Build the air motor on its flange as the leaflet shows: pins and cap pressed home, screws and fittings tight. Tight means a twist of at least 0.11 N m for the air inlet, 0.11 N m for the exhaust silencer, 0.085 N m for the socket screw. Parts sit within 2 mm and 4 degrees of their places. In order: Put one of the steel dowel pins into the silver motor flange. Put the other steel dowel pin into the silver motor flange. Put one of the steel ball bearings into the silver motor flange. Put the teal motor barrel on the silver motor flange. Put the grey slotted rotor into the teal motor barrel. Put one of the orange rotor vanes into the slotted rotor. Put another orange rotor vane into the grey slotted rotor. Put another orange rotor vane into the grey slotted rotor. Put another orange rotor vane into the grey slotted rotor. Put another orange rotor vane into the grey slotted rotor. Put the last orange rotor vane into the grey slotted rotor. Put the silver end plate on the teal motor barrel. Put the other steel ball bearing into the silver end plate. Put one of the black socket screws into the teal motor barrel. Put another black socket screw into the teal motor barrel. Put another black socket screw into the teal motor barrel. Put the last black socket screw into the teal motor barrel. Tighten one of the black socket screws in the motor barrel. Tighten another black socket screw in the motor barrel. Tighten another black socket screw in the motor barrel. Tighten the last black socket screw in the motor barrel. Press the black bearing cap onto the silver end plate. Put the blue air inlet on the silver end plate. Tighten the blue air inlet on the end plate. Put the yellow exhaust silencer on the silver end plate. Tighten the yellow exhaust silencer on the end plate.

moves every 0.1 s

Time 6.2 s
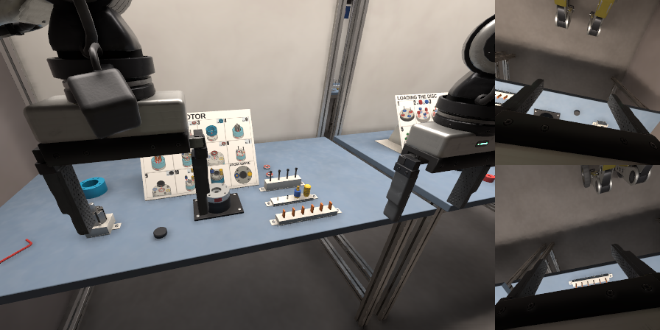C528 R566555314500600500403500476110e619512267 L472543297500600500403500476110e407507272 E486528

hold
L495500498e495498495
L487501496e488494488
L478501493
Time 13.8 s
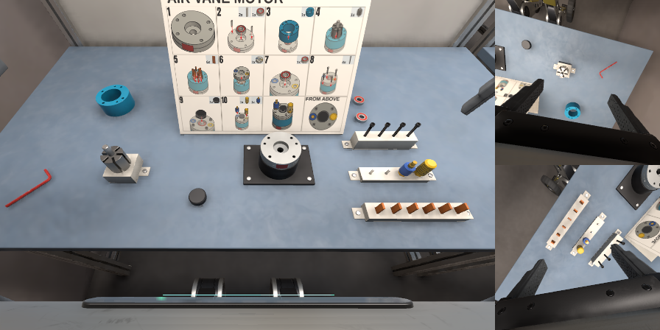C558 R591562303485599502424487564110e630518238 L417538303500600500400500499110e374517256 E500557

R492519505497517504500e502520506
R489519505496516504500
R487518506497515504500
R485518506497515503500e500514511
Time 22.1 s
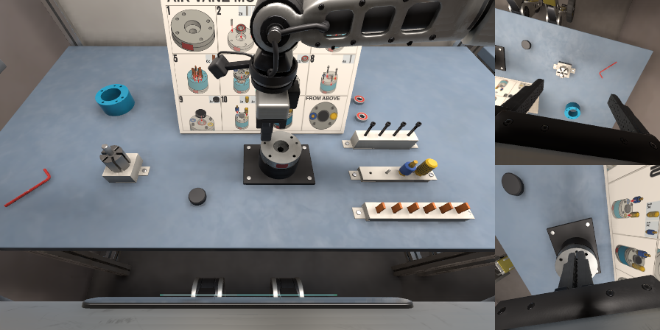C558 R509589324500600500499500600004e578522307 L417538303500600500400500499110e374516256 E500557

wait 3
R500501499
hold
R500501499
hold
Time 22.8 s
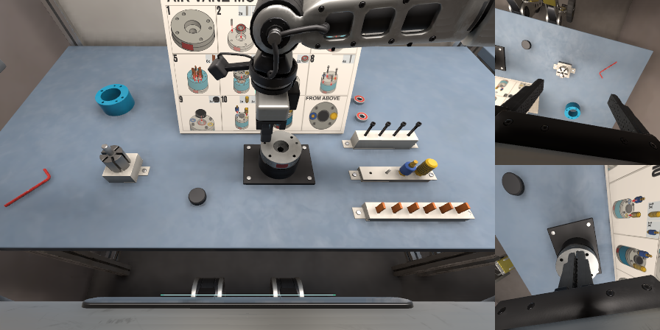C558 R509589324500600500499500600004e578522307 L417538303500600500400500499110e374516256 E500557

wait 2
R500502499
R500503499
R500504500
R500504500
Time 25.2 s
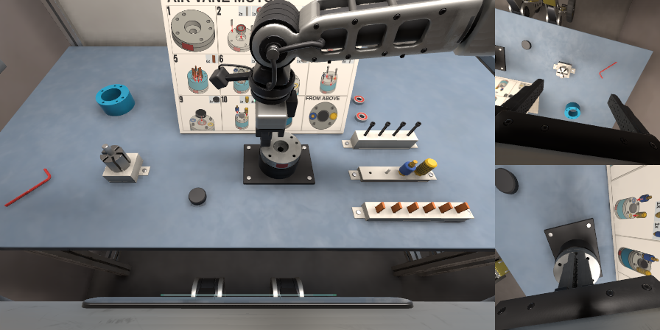C557 R509593324500600501499499600004e578525308 L417538304500600500400500499110e374517256 E500557

R501511499
R501510499499500499500
R501511499
R502511499
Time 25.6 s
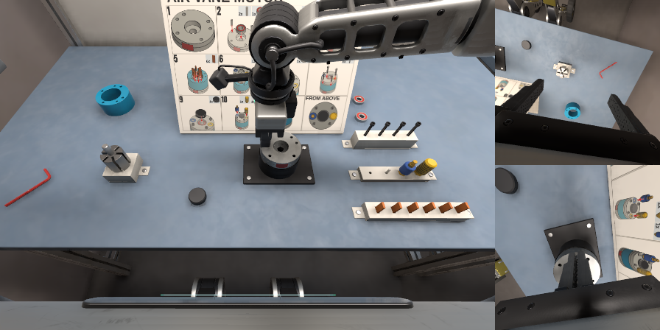C557 R509593324501600501499499600004e578525308 L417538303500600500400500499110e374517256 E500557

R502512499
R500501501500500500500
hold
hold
hold
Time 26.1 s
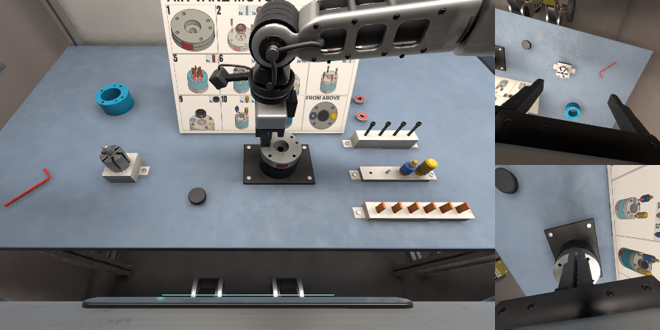C558 R509593324501600501499499600004e578525308 L417538303500600500400500499110e374516256 E500557

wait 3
R500500501
R499500501
hold
hold
R499499501
hold
hold
R500498501
hold
R500500500500500500500
hold
hold
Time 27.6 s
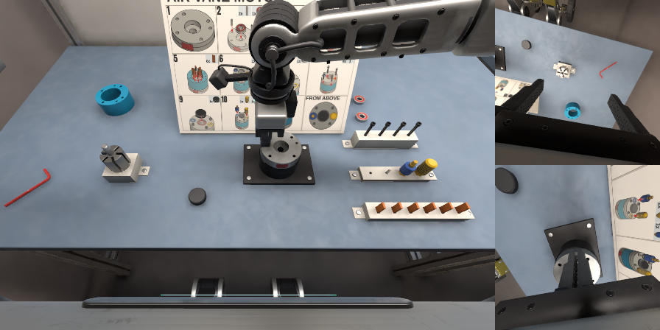C558 R509593324501600501499499600004e578525308 L417538303500600500400500499110e374516256 E500557

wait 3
R500500500500500500514
R500500501500500500512
hold
hold
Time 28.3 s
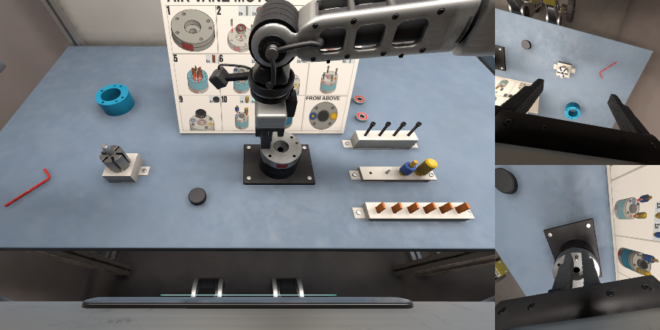C558 R509593324501600501499499600016e577525308 L417538303500600500400500499110e374516256 E500557

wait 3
R499497499
R500492499
R501485499
R504480499500500501500
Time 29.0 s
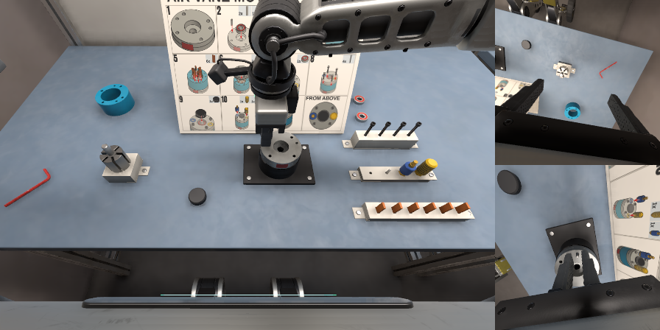C558 R509590324501600501499499600016e578523307 L417538303500600500400500499110e374516256 E500557

R515482498499500501500
R529487497
R540494495
R545499494
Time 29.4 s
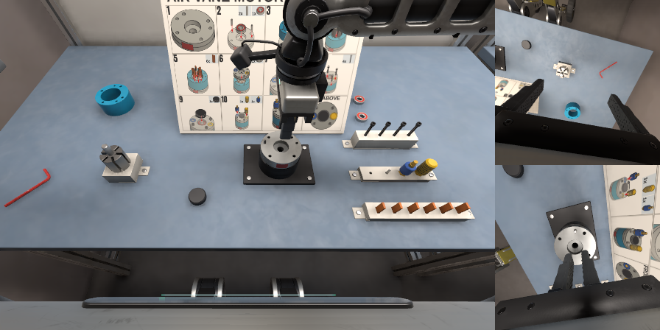C558 R520584322500600500499500600016e589520303 L417538303500600500400500499110e374516256 E500557

R545501494
R545501495
R544500494
R544500492e533499469
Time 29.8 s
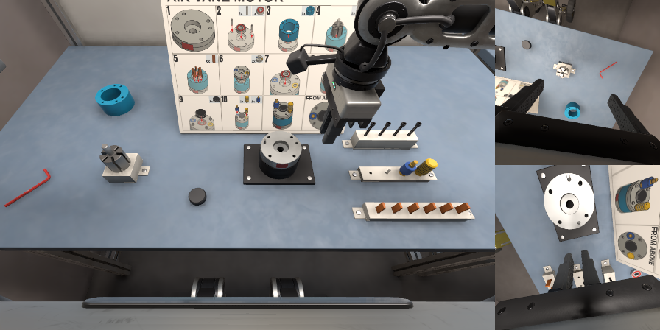C558 R540584320499600500499500600016e606522291 L417538303500600500400500499110e374516256 E500557

R544500492
R545500494
R545501493
R544501492
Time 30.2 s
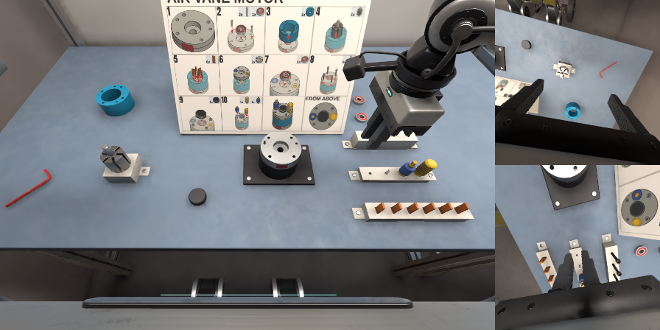C558 R560584317499600500499500600016e619523276 L417538303500600500400500499110e374517256 E500557

R542507493
R539515495
R529526497
R516535499
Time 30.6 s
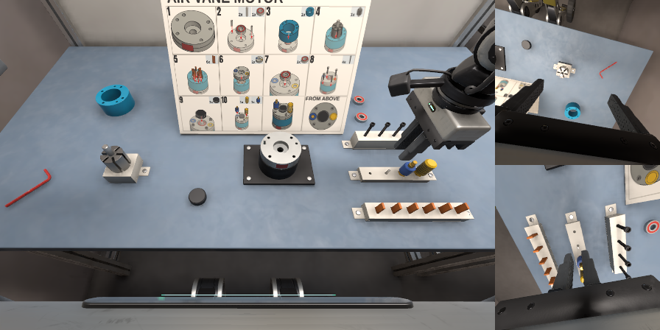C558 R576591315499600500499500600016e626527263 L417538303500600500400500499110e374517256 E500557

R506536500
R501531500
R500522500
R501514500
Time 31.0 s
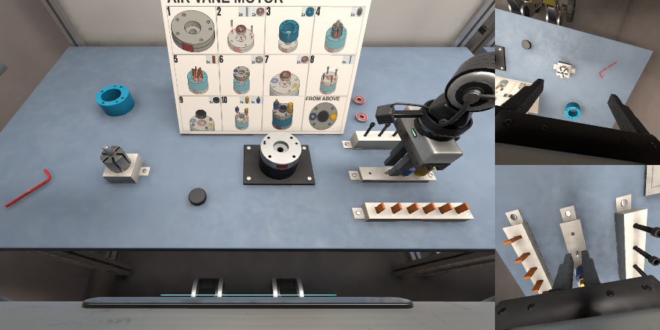C558 R578604315500600500499500600016e625530264 L417538303500600500400500499110e374517256 E500557

R500506500
hold
R500500500
hold
R500500500500500500495
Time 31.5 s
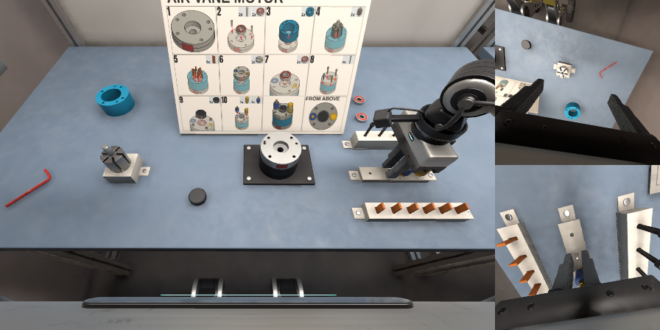C558 R578606315500600500499500600016e625530264 L417538303500600500400500499110e374517256 E500557

R500501500
R500502500
R501502500
hold
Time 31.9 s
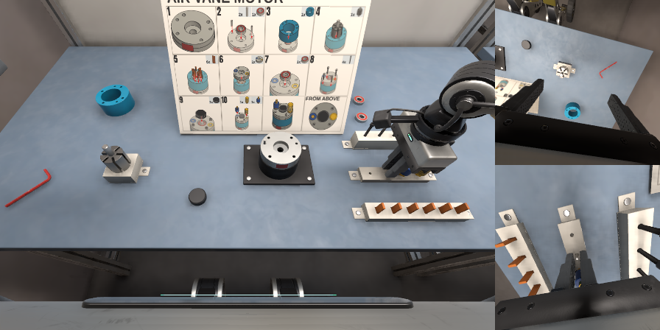C558 R578607315500600500499500600011e625531264 L417538303500600500400500499110e374517256 E500557

hold
R500500500500500500490
hold
hold
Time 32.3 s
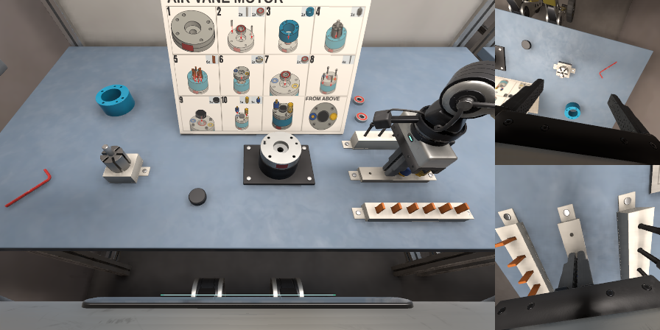C558 R578607315500600500499500600004e625531264 L417538303500600500400500499110e374517256 E500557

hold
hold
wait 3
R499496500
R499490500
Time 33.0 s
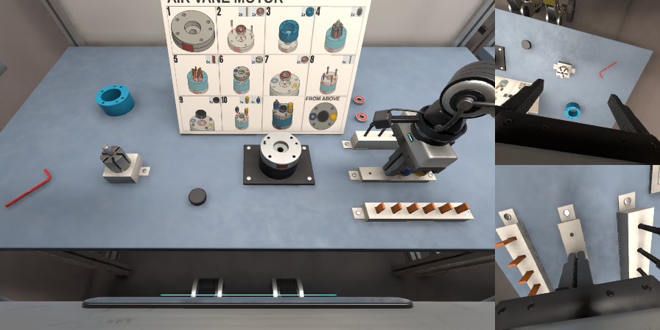C558 R578606315500600500499500600004e625531264 L417538303500600500400500499110e374517256 E500557

R500483500
R500476500e502491495 Le500501500
R498468500
R492463502
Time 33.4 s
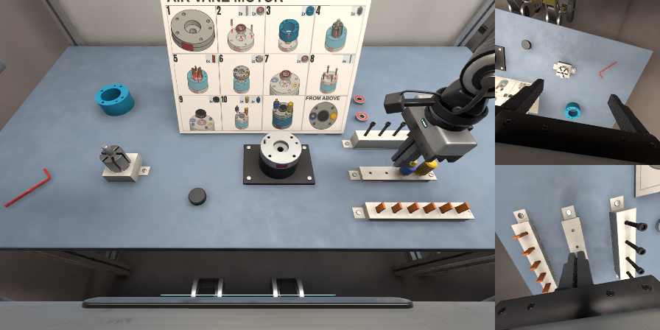C558 R577595315500600500499500600004e626527262 L417538303500600500400500499110e374516256 E500557

R480468504
R469477506
R462488508
R458495509e480492536
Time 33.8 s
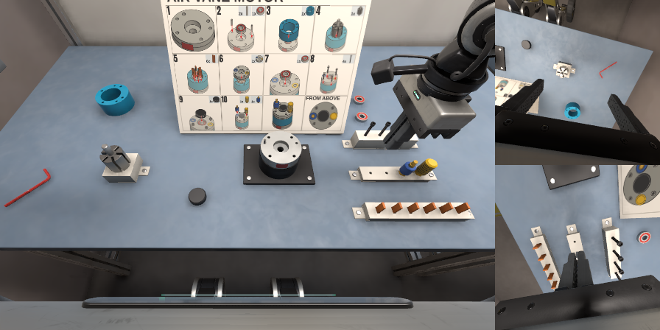C558 R565585317500600500499500600004e621524272 L417538303500600500400500499110e374516256 E500557

R457499509
R457498510
R456497510
R456497510e468494532
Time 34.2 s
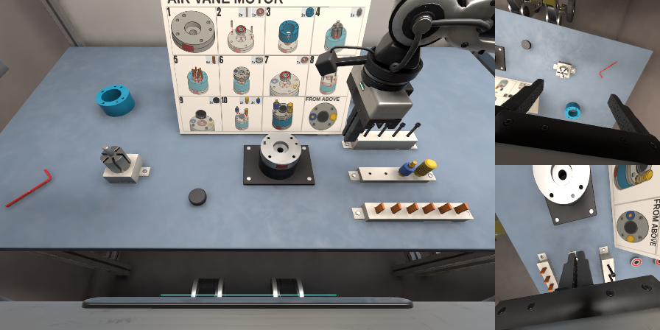C558 R546584321500600500499500600004e610522288 L417539303500600500400500499110e374517256 E500557

R457499509
R460500508
R468506505
R477511502
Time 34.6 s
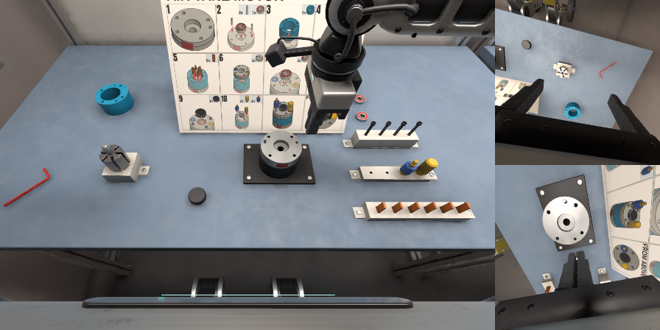C558 R529584324500600500499500600004e596520299 L417537303500600500400500499110e374516256 E500557

R487511500
R493508499
R497504500
hold
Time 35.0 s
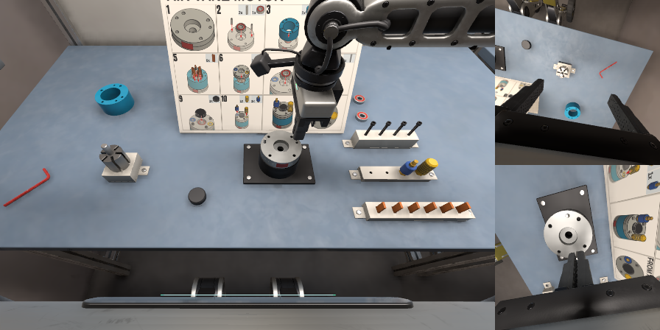C558 R525588324500600500499500600004e593522301 L417537303500600500400500499110e374516256 E500557

hold
hold
R501501499
R501502499
R502502499
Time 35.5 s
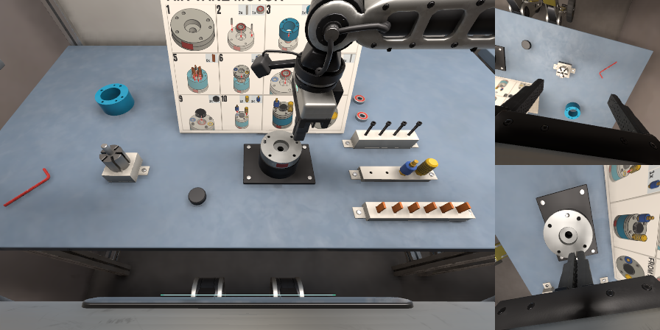C558 R525588324500600500499500600004e593522301 L417538303500600500400500499110e374516256 E500557

R502502500
R502501500
hold
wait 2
R500501500
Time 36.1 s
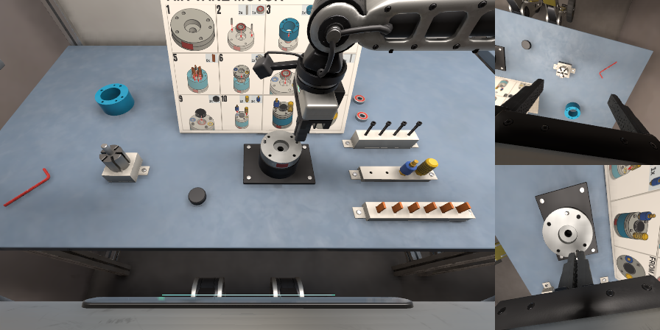C558 R526588324500600500499500600004e594522300 L417538303500600500400500499110e374516256 E500557

R500503500
R500504500
R500504500
R500503500
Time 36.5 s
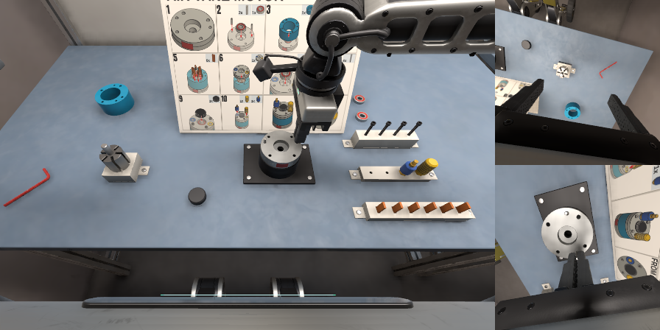C558 R526590324500600500499500600004e593523301 L417538303500600500400500499110e374516256 E500557

R500504500
R500504500
R500503500
R500503500
hold
R500503500
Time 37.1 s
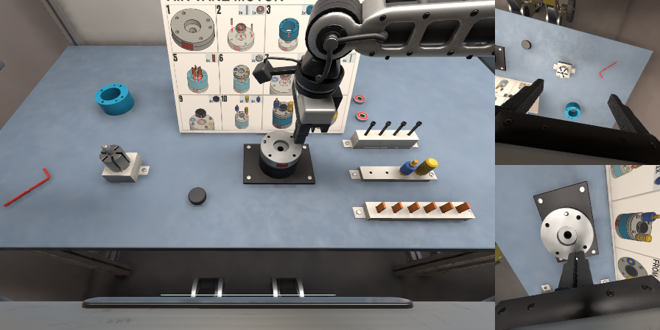C557 R526591324500600500499500600004e593524301 L417538303500600500400500499110e374516256 E500557

hold
hold
R500503501
hold
hold
R500504500
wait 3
R500505500
hold
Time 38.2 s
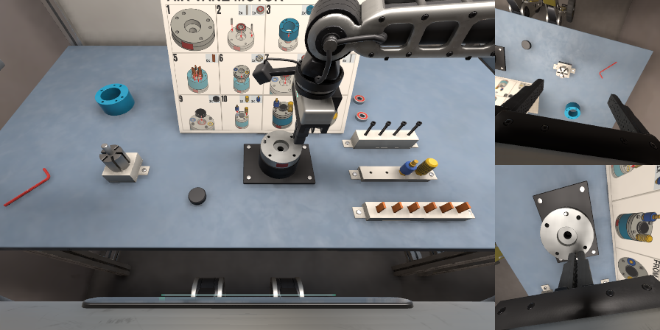C557 R526591324500600500499500600004e593524301 L417538303500600500400500499110e374516256 E500557

R500506500
R500507500
R500508500
R500507500
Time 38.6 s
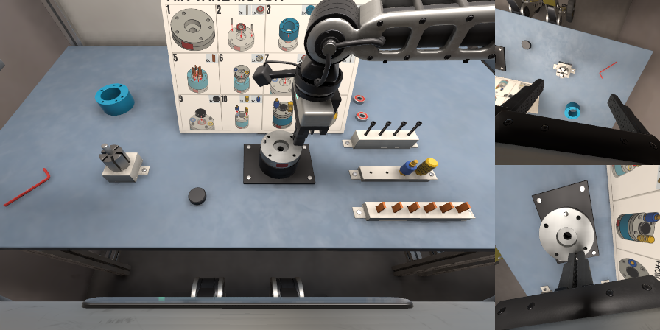C557 R526592324500600500499500600004e593524301 L417537303500600500400500499110e374516256 E500557

R500507500
R500508500499500500500
R501509500
R501510499
R501510499499500499500
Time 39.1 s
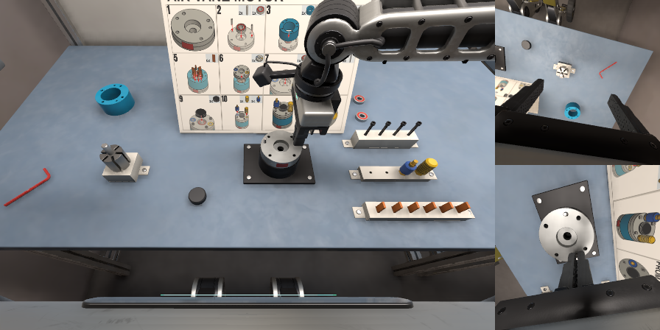C557 R526592324500600500499500600004e593525301 L417538304500600500400500499110e374516256 E500557

R501510499
hold
R501510499
hold
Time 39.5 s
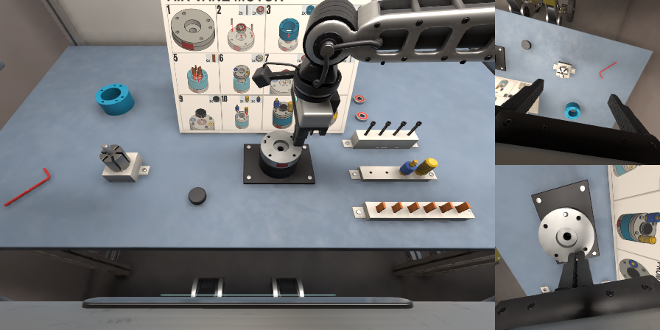C557 R526593324500600500499500600004e593525301 L417538303500600500400500499110e374516256 E500557

hold
R501510499
hold
R500501501500500500500
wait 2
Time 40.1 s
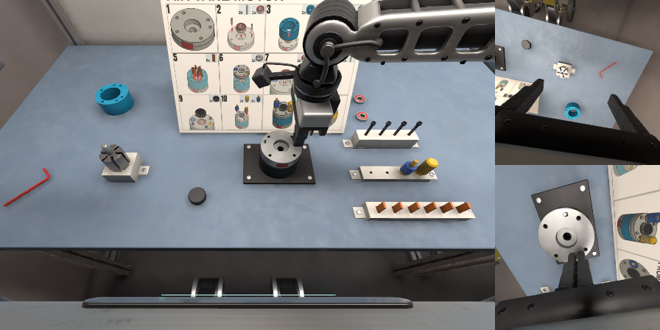C558 R526593324500600499499501600004e593525301 L417538303500600500400500499110e374516256 E500557

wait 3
R500500501
hold
hold
R500499500
hold
hold
R499498501
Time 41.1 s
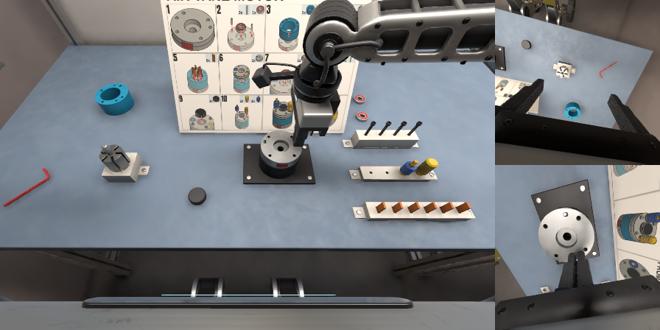C558 R526593324500600500499500600004e593525301 L417537303500600500400500499110e374516256 E500557

hold
hold
R499497501
hold
R500500500500500500500
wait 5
R500500500500500500515
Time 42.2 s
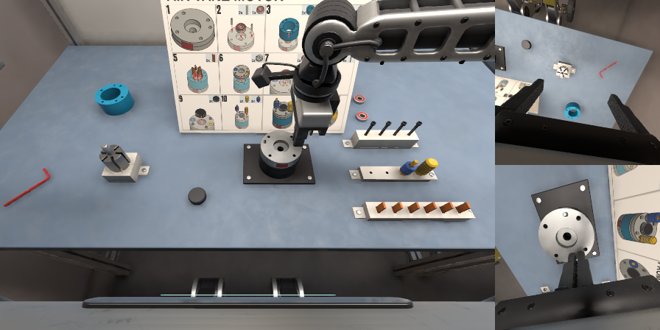C558 R526593324501600499499501600004e593525301 L417538303500600500400500499110e374516256 E500557

R500500500500500500512
hold
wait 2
R500497500
R501492500
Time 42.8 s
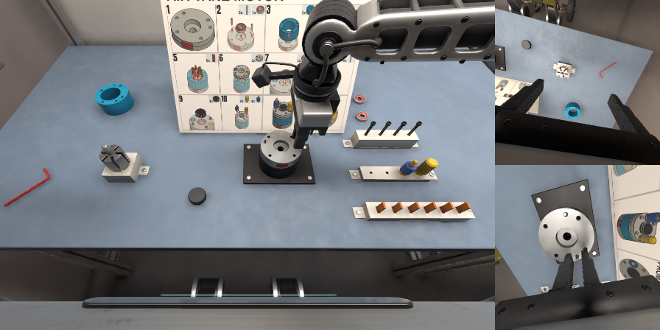C558 R526592324501600499499501600016e593525301 L417538303500600500400500499110e374516256 E500557

R502484500500501500505
R502479500501502500504
R505480502501508500500
R509484503500514500500
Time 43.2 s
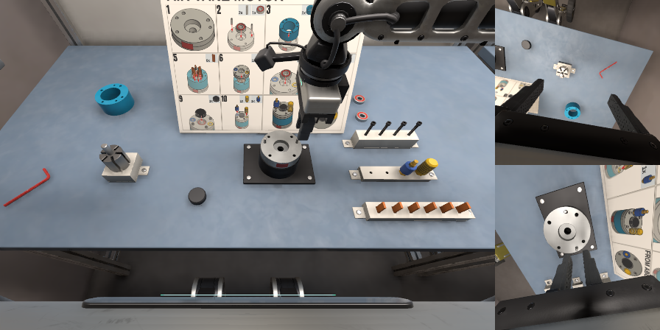C558 R527584324500600500505500600020e594521300 L417538303500600500400500499110e374516256 E500557

R512489503500517500500
R513494503500518500503
R513497503500519500500
R513499503500519500500
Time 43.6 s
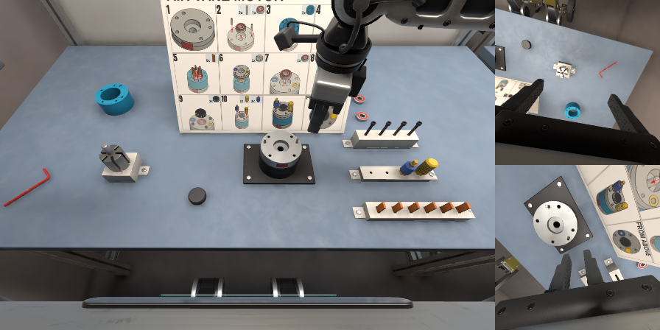C558 R533581326500600500532500595023e598520297 L417538303500600500400500499110e374516256 E500557

R513499503500518500500
R513499504500518500503
R513498504500518500500
R513498504500518500500
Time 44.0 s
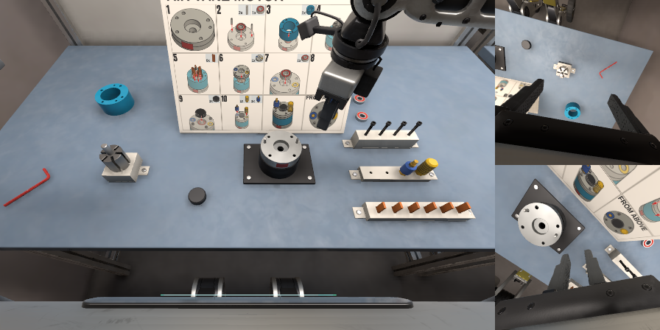C558 R538580327500600500557500582026e602520294 L417538303500600500400500499110e374516256 E500557

R513498504500518500500e508496493
R513499503500518500500
R514499503500518500500
R514499503500518500504
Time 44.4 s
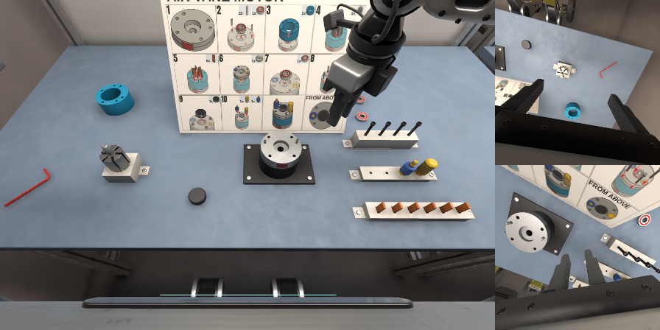C558 R544580329500600500577500563026e606519291 L417538303500600500400500499110e374516256 E500557

R513499503500518500500
R512499503500518500503
R513499503500518500500
R513499503500518500500
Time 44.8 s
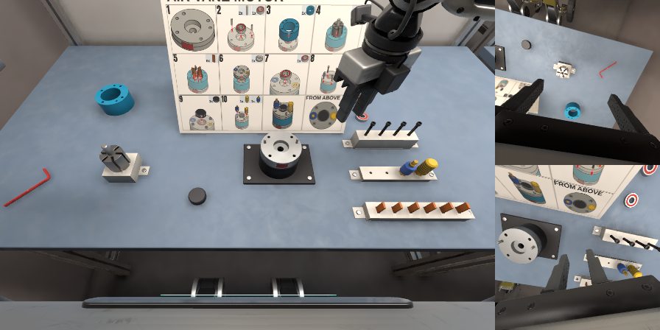C558 R550580330500600500592500539030e609520288 L417538303500600500400500499110e374516256 E500557

R513499503500518500500
R513499503500518499503
R513499503500519499500
R514500503500519500500
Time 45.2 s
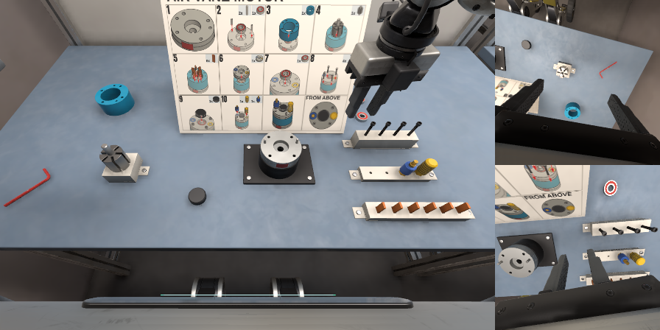C558 R556579332500600500599500512033e611520286 L417538303500600500400500499110e374516256 E500557

R514500504500518500500
R513499504500518500503e504497494
R512498503500518500500
R512498503500518500500
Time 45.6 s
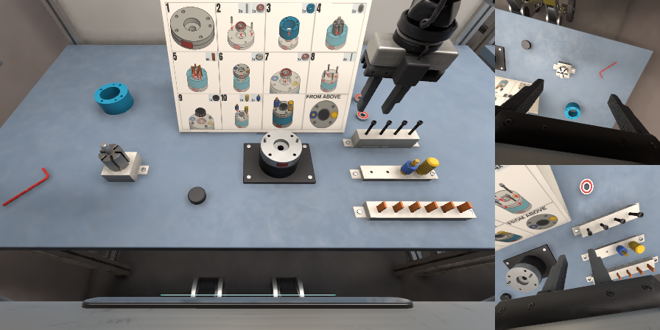C557 R561575336500600500599500485036e613516286 L417534305500600500400500498110e375513257 E500557

R513498504500518500500
R513499504500518500503
R513500503500518500500
R513500503500518500500
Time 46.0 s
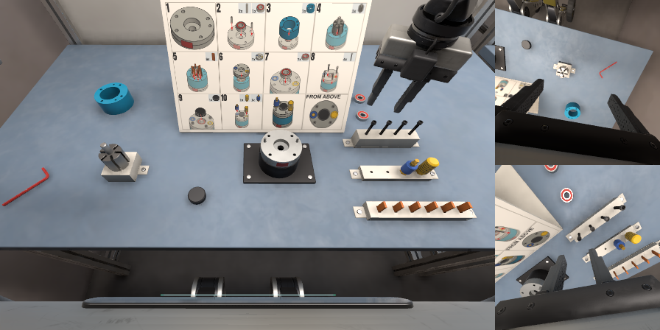C557 R567575337500600500591500458039e615516284 L417534305500600500400500498110e375513257 E500557

R513500503500518500500
R513499504500518500503
R513499505500518500500
R513499505500518500500
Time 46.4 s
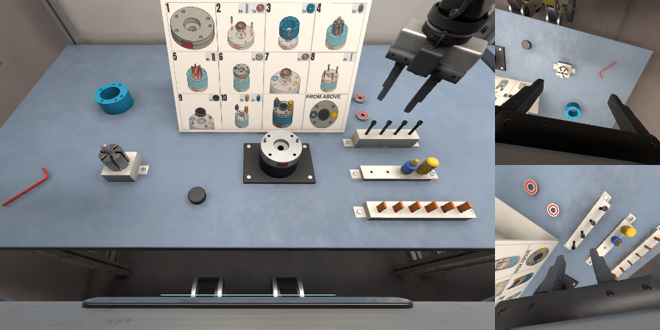C557 R573574339500600500576500435042e617517282 L417534305500600500400500498110e375513257 E500557

R512500506500518499500
R510500507500518499500e499496501
R510501508500518500500
R510501509500518500503
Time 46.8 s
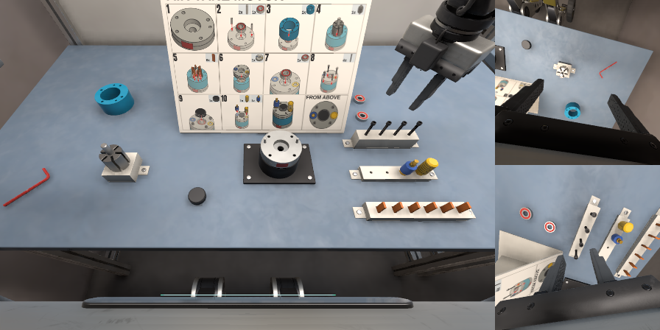C558 R578577340500600500554500416042e617519279 L417537303500600500400500499110e374516256 E500557

R509502510500518500500
R508503513500518500500
R505505517500518500500
R501508521500518500500
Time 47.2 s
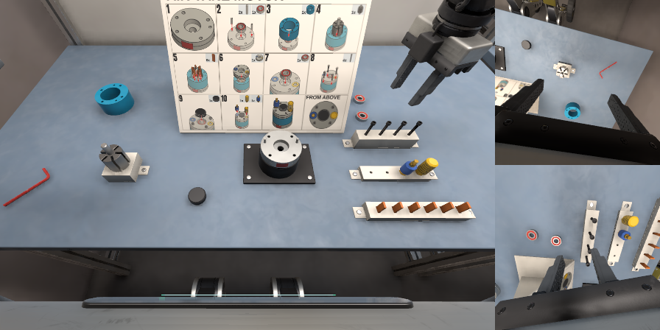C558 R581579346500600500528500404045e614520282 L417537303500600500400500499110e374516256 E500557

R496512528501518500500
R492518533501517500500
R492527527500512500500
R494534517500508500500
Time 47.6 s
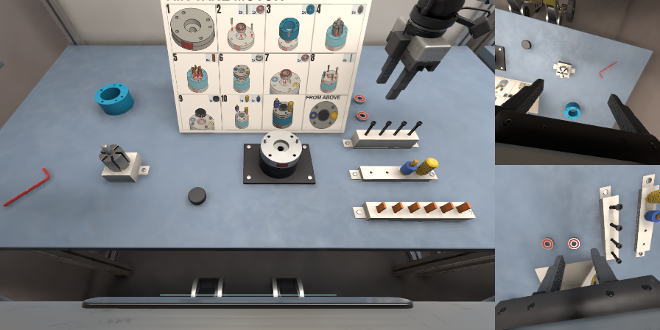C558 R579587358500600500505500400045e606523292 L417537303500600500400500499110e374516256 E500557

R497533507
R498527502
R498519501
R498512501
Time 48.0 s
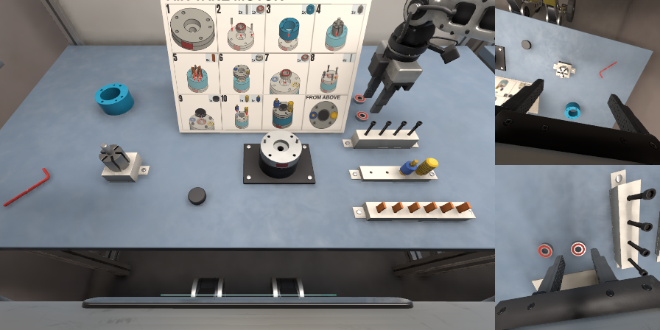C558 R577599360500600500501500400045e603528294 L417537303500600500400500499110e374516256 E500557

R499505500
hold
hold
hold
R500501500
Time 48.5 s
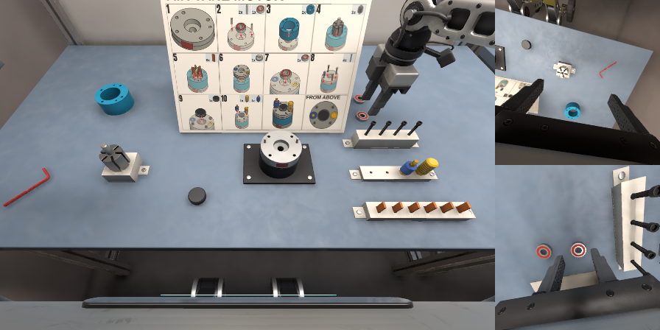C558 R577600360500600500501500400045e603529294 L417537303500600500400500499110e374516256 E500557

R501503499500500500503
R501506499
R500508499500500500493
R499511500
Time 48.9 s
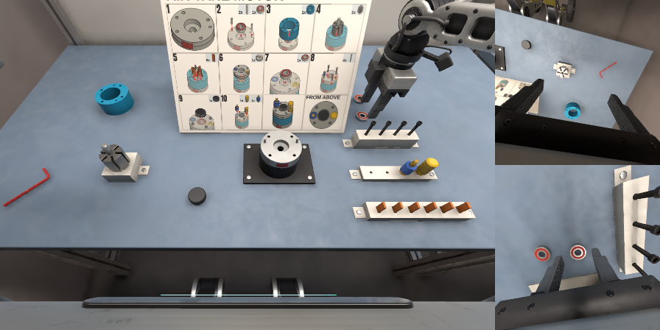C558 R577603360500600500501500400047e603530294 L417537303500600500400500499110e374516256 E500557

R499513500500500500494
R499512500
R500510499
R500507499
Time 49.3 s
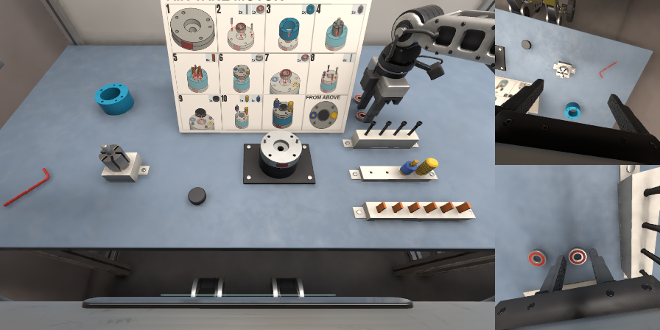C558 R577608359500600500502500400041e602532295 L417537303500600500400500499110e374516256 E500557

R500504500
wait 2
R500500500
hold
R500500500500500500494
